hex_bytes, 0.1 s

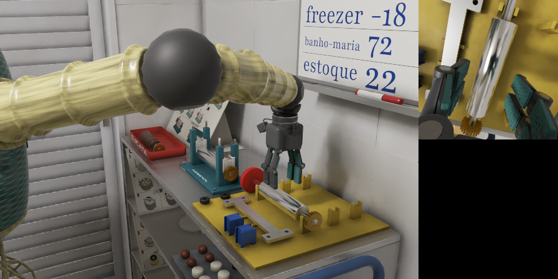R 185 428 1007, 0 100 0, 90 0 43, 62. Base. Camera 546, -1 30 95, 100 2 0

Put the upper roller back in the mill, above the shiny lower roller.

7FB80483880080080072A800800800
